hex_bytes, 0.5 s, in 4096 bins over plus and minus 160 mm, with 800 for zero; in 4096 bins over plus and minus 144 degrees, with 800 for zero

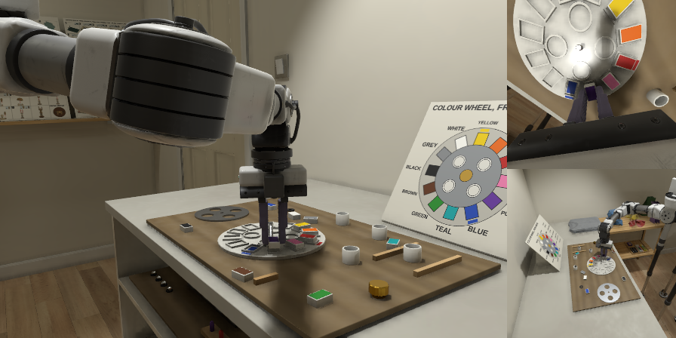R 28 226 699, 0 100 0, 100 0 2, 18. Base. Camera 273, 0 15 99, 100 3 0

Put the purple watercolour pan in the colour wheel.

801801869800800800FFE800800800
